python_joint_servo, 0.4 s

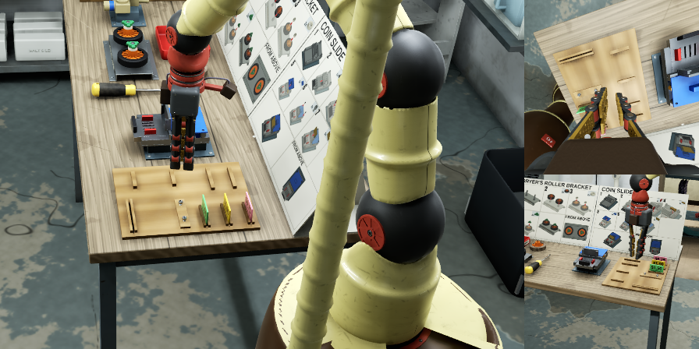R joints -6 16 31 95 -2 39 -50, 563 36 99, 0 0 -100, 84 -54 0, 17. Torso joints 254. Base. Camera -655 734 1113, 65 -48 -60, -53 -84 10
arm.servo_j([-0.107, 0.273, 0.534, 1.652, -0.027, 0.688, -0.866])
arm.gripper.move(0.017)
torso.move(0.254)
base.move(0.000, 0.000, 0.000)

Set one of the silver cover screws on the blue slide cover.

arm.servo_j([-0.141, 0.258, 0.573, 1.700, -0.028, 0.620, -1.015])
